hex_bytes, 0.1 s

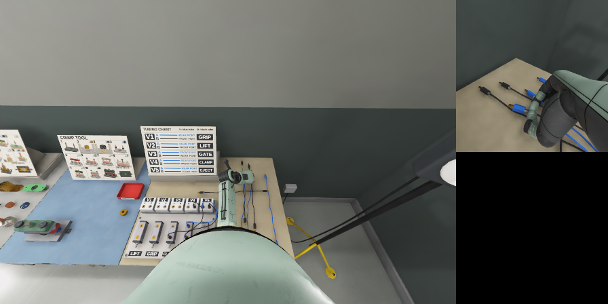R 99 868 538, -6 93 37, 99 0 16, 0, tips 23 46 129, 25 61 131, 9 54 76, -13 52 68. Base. Head 0 49. Camera 903, 0 75 66, 100 0 0

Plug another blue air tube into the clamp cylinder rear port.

80C8017DC7F57DE7DDFEF800800800800800800800800800800800800800800800800800
